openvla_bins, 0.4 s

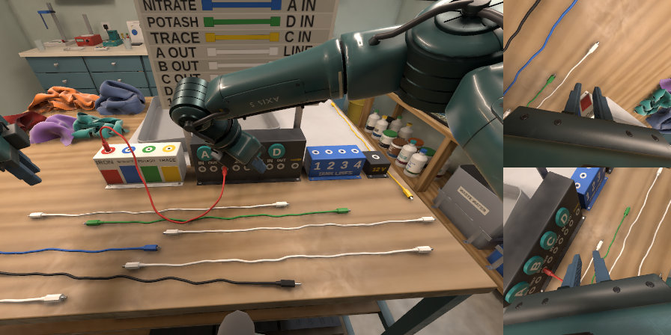R 10 -7 492, 45 41 79, 67 43 -61, 22. L -470 14 473, -7 60 80, -56 -68 47, 22. Base. Camera 1296, 0 -78 -62

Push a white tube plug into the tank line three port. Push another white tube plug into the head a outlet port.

144 134 137 133 170 156 51 111 135 135 97 132 178 51 128 128 128
